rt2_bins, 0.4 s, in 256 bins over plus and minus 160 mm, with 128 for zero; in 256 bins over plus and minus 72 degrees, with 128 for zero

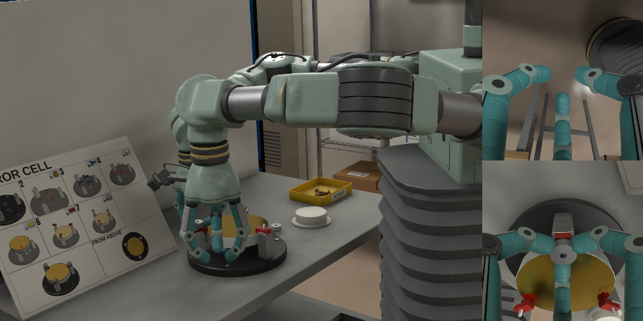R 591 -162 88, 0 0 -100, -25 -97 0, 19, tips 0 -17 132, 16 8 132, -16 9 132. L 534 264 210, 0 0 -100, 0 -100 0, 29, tips 0 23 146, 20 -11 147, -19 -11 147. Base. Camera 491 1294 647, 0 -96 -27, -100 2 -6

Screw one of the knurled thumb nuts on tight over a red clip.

0 128 128 128 128 129 43 247 128 128 128 128 128 128 128 128 128 128 128 128 128 128 128 202 128 128 128 128 128 128 128 128 128 128 128 128
